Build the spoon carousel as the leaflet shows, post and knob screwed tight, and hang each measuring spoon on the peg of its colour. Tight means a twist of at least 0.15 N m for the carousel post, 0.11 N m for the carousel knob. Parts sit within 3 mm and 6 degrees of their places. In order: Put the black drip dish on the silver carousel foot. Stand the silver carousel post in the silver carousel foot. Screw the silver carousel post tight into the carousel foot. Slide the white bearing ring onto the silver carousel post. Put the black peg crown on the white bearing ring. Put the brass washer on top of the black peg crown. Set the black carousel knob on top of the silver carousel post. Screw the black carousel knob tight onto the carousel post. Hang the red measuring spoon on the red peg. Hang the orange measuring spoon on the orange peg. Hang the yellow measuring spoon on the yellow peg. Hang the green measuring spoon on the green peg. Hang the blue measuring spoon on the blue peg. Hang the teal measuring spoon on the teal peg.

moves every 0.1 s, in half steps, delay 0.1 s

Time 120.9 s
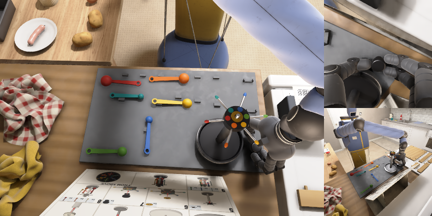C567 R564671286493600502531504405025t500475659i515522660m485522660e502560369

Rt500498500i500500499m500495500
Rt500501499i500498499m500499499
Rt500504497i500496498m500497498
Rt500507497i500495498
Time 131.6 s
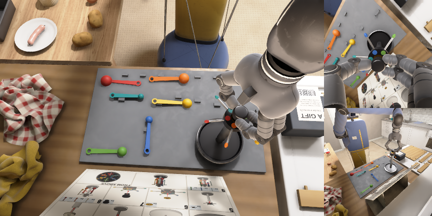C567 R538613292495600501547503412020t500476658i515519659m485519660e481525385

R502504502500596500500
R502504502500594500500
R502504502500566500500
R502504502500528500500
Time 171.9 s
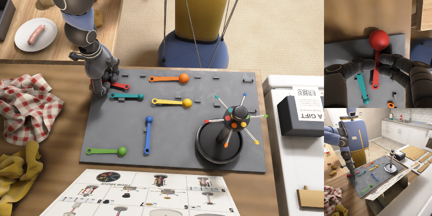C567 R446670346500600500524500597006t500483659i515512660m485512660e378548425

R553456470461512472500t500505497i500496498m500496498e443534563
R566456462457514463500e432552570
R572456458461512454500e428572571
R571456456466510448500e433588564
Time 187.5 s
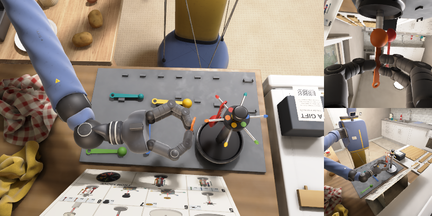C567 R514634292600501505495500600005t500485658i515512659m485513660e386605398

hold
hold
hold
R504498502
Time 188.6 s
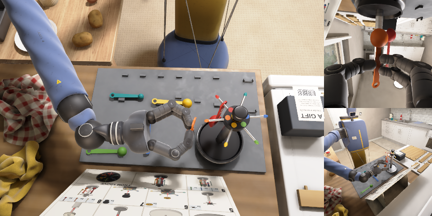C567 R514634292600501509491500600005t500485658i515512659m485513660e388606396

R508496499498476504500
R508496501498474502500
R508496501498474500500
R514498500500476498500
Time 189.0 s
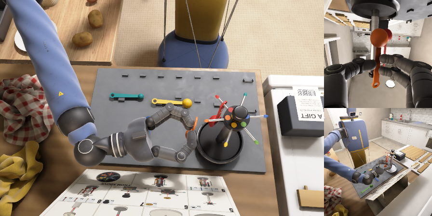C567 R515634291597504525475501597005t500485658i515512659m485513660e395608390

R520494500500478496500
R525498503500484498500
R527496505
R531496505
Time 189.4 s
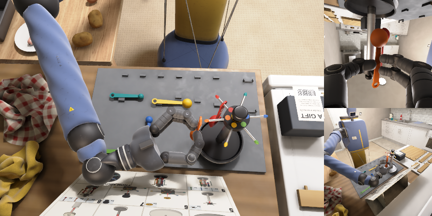C567 R518634292592502539461502592005t500485658i515512659m485513660e405613383

R535496504
R533498506500508500500
R522498514500524500500
R510496521500536500500
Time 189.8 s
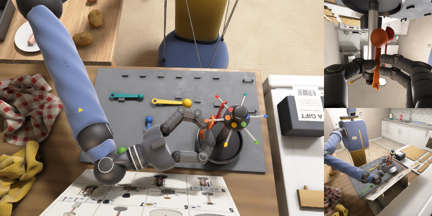C567 R525634292593502538462502593005t500485658i515512659m485513660e407612382

R503496524500540500500
R505500524500542500500e428464553
R506500521500542502500e436464554
R508498521500544502500e438474555
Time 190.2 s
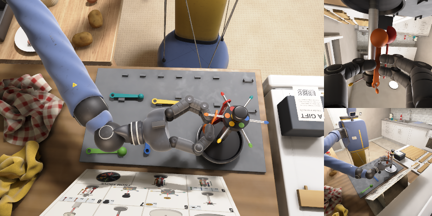C567 R527634296599501511489501599005t500485658i515512659m485512660e391604393

R508498521498544500500e445484550
R510500521498542500500
R512500521500542502500
R514498520500542502500
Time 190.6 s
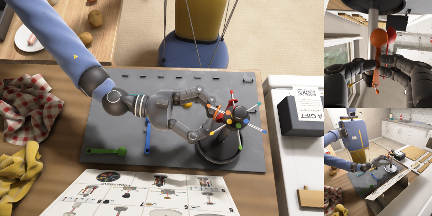C567 R529634299598501479521502598005t500485658i515512659m485512660e380599404

R514498519500542502500
R514498515500536500500e486502516
R511498511500526500500
R509498507500514500500
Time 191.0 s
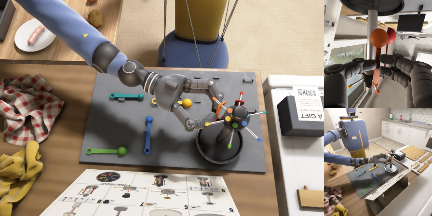C567 R531634302587502451549502587005t500485658i515512659m485512660e375599409

R504496504
hold
hold
hold
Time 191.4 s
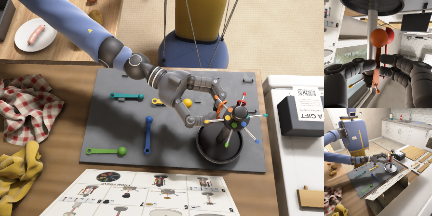C567 R532634302584502446554501584005t500485658i515512659m485512660e375599410

hold
hold
hold
R502496504
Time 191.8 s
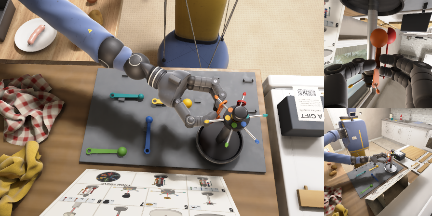C567 R532634302584502446554501584005t500485658i515512659m485512660e375599410

hold
hold
hold
hold
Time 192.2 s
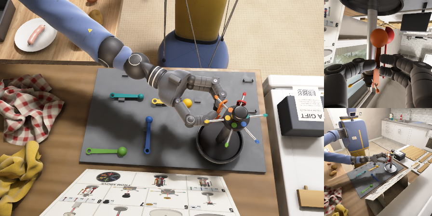C567 R532634302584502446554501584005t500485658i515512659m485512660e375599410

hold
hold
hold
hold
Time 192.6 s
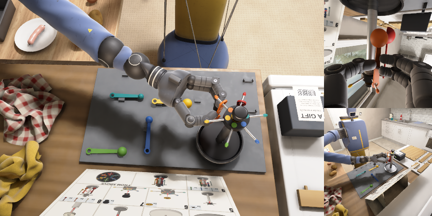C567 R532634302584502446554501584005t500485658i515512659m485512660e375599410

hold
hold
Rt500502500i500497498m500498499
R502498502502502500500t500501500i500499500m500499500
Rt500499500i500501500m500501500
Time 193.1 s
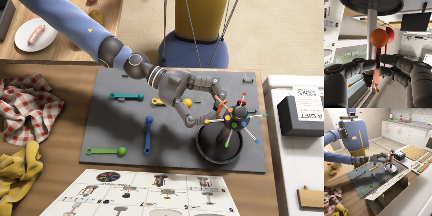C567 R532634302584502446554501584005t500485659i515512659m485513660e375599410

R502496502500500500500t500497500i500503500m500503500
Rt500495500i500504500m500504500
Rt500492500i500508500m500508500
Ri500508500m500508500
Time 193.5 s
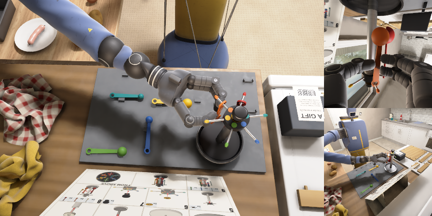C567 R532634302584502445555501584012t500481659i515516660m485516660e375599410

hold
hold
R500498504
R490498521
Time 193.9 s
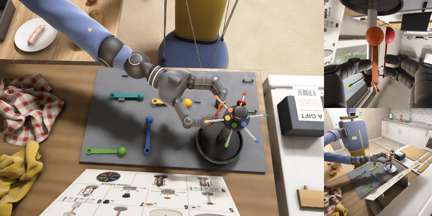C567 R532634303584502445555501584024t500476659i515523660m485523660e375599410

R478498539498500502500
R473500541499502510500
R476502535502506520500
R479508527508512535500e480456533
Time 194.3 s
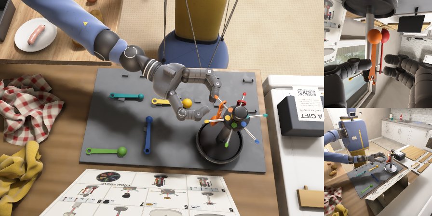C567 R527634310583506444556504583025t500475659i515523660m485523660e369595418

R480512520510516549500e487456524
R478514519508518555500e503432508
R478514519509516559500e527394489
R480514518511514561500e551370474
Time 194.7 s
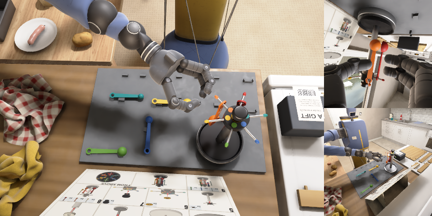C567 R521639314568536436561520576025t500475659i515523660m485523660e370581419

R478516517511512563500e572360464
R476518517513508565500e592358457
R476520517518506566500e611360451
R474522517524500566500e619376452
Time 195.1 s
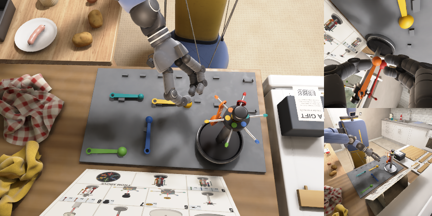C567 R516644317544563436554538575025t500475659i515523660m485523660e381559414

R470524520529492563500e620394458
R468526518539488556500e610418461
R468528518546484547500e600446460
R468530516553480538500e592468457
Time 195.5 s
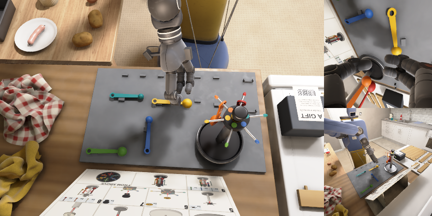C567 R508651322514587453531541586025t500475659i515523660m485523660e404537405

R465532514558480532500
R471532511553484522500
R479532508544490515500
R489522507531494510500
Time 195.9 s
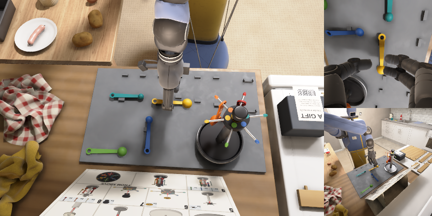C567 R499659326496600495510506599025t500475659i515523660m485523660e424534394

R498508504
hold
hold
hold
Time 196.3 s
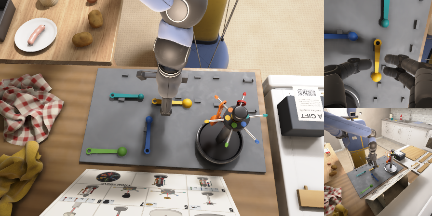C567 R498661327493600504508496600025t500475659i515523660m485523660e427535392

hold
hold
R502500500
hold
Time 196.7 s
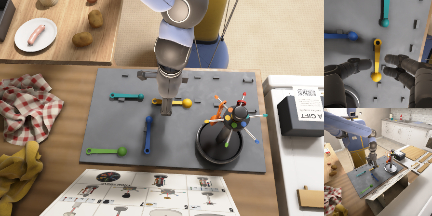C567 R498661327493600504508496600025t500475659i515523660m485523660e428535392

hold
R500502502
R496520502498498500500
R494538503498496498500
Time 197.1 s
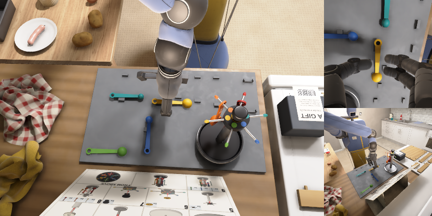C567 R497662326493600504508496600025t500475659i515523660m485523660e428535391

R496542500498496498500e493524489
R498534500
R502524502
R502516504
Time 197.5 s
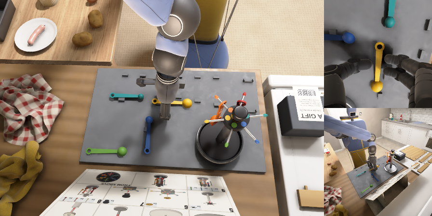C567 R496672326494600503506497600025t500475659i515523660m485523660e426540389

hold
hold
hold
Rm500501501
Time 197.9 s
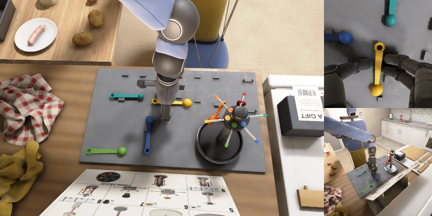C567 R496673326494600503506498600025t500475658i515523660m485523659e426541389

hold
hold
hold
hold
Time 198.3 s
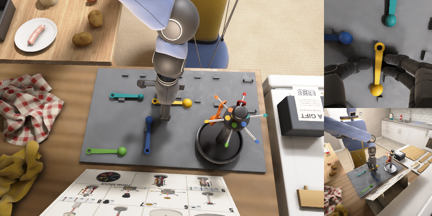C567 R496673326494600503506498600025t500475658i515523660m485523659e426541389

R502502502t500505500i500495500m500496501
R502502502500502502500
hold
Rt500503500i500495500m500495500
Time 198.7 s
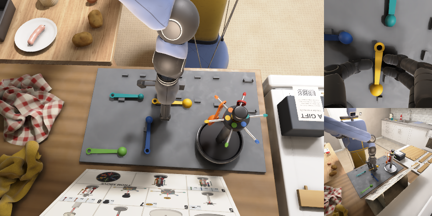C567 R496673327494600503506497600020t500479658i515520660m485522660e426541389

Rt500503500i500495500
hold
Rt500498500i500501500m500496501
Ri500501500m500496501
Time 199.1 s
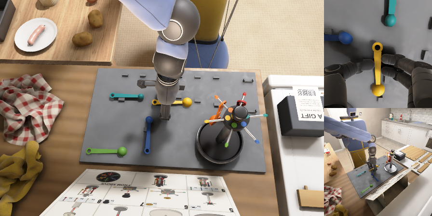C567 R496673326494600503506497600013t500481658i515515660m485518659e426541389

hold
Rm500496501
Rm500496501
Rm500496501
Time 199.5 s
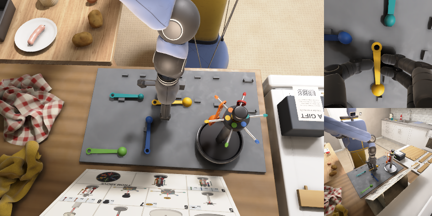C567 R496673327494600503506497600014t500479658i515516660m485516659e426541389

Rm500496501
R500500500m500499501
R502486500t500502500i500499500m500499500
R502472500496502500500t500504499i500497499m500498499
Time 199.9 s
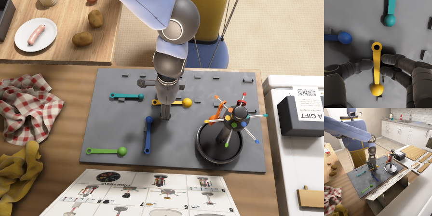C567 R496673327494600503506497600014t500479658i515516660m485515660e426541389

R504466504488514499500t500506498i500496498m500497498
R503470508478530499500
R503474510471544493500i500496499m500497499
R503476510468550488500m500497499e445502530
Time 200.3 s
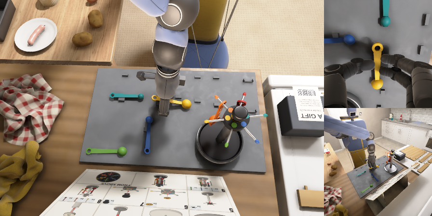C567 R497667327494600495518506598009t500482658i515515659m485514659e422538393

R503478510470552483500t500504499
R503478510473552479500i500496498m500497499
R503480510475552475500i500495498
R503482508478552470500e439524531
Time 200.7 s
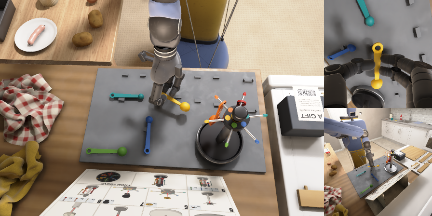C567 R497663328499596474556522580009t500483658i515514660m485513660e410539399

R505482507482550466500
R505482506484548464500
R504484504487548459500
R504486504491546457500e433546534
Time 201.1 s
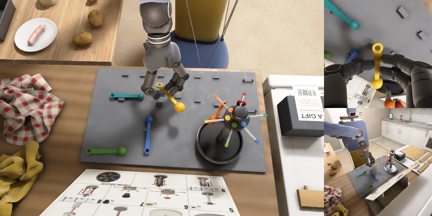C567 R498659329509590458586514548009t500483658i515514660m485513660e397545406

R504484502495542456500e434546538
R504482502499540454500e436554538
R504484500502540451500e432560540
R506484495506538449500e434562542
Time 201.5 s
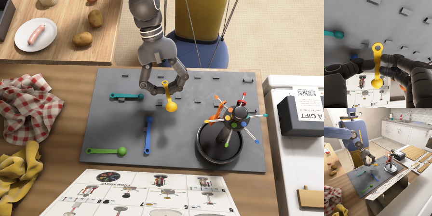C567 R499655329522583449597484516008t500483658i515514660m485513660e384554414

R506484495510534449500e439566543
R507482493514532448500e441566543
R507482489518530448500e446566540
R509484487522526447500e452566538
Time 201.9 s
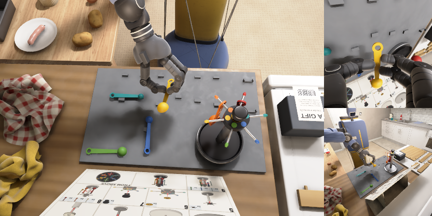C567 R500652327538575446584448486008t500483658i515514660m485513660e372566422

R508484485526524447500e459566533
R508482483528522446500e465562530
R508482479532518448500
R509482477535514450500
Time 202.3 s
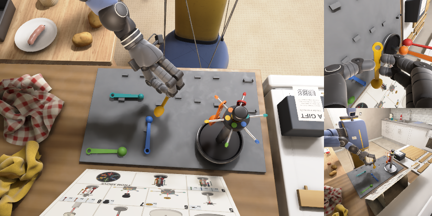C567 R502647323559565452548424456008t500483658i515514660m485513660e364581429

R511482473539512451500
R512480468541510451500e494554497
R512478466541506453500e501550490
R514478464543502455500e510554479
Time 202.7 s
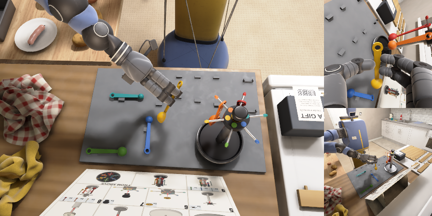C567 R504644318574555462518428433008t500483658i515514660m485513660e362589428

R516478460545498457500e516558468
R517478454547494456500e523566457
R518478450548490458500e534570446
R520476445548488458500e543576439
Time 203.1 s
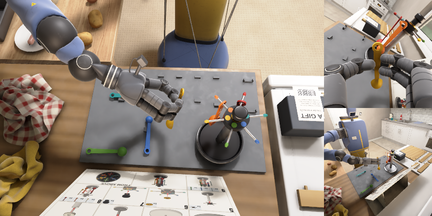C567 R507638309590538479499454411008t500483658i515514660m485513660e366600421

R523472439546484461500
R527472437544480461500
R532474442536482466500e578592429
R531480452525486475500e576584439
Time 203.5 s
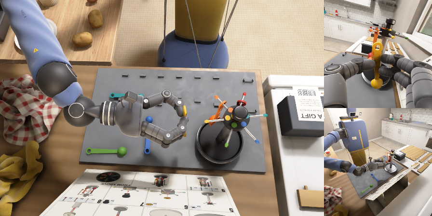C567 R511632296599513500502488401008t500483658i515514660m485513660e379615406

R521484475514492484500e548554464
R509494495t500505498i500495497m500497499e519528488
hold
hold
